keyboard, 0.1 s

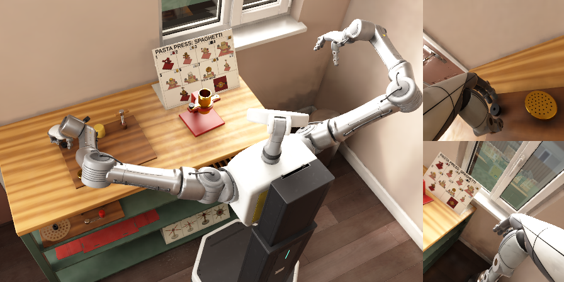R 585 1206 1467, 0 100 0, -51 0 86, 104, tips 9 -10 133, 25 112 135, 7 113 135, -11 113 131. L -560 1524 1165, 0 100 0, 86 0 -50, 43, tips 14 -21 134, 26 -81 136, 6 -80 135, -11 -44 71. Base. Camera 1554, 5 78 62, 100 -6 0

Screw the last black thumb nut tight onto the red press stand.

L> d1 f1
